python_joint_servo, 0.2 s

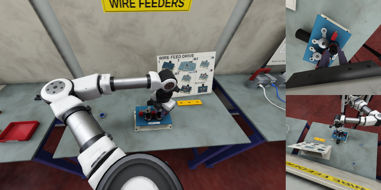R joints -47 98 85 133 81 89 -37, 569 -118 114, 0 0 -100, -75 -66 0, 26. Torso joints 607. Base. Head -4 47. Camera 250 -5 599, 68 -5 -73, -7 -100 0
arm.servo_j([-0.824, 1.709, 1.478, 2.315, 1.405, 1.549, -0.651])
arm.gripper.move(0.026)
torso.move(0.607)
base.move(0.000, 0.000, 0.000)
head.move(-0.068, 0.815)

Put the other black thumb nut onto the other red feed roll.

arm.servo_j([-0.824, 1.672, 1.465, 2.319, 1.422, 1.574, -0.106])
arm.gripper.move(0.000)
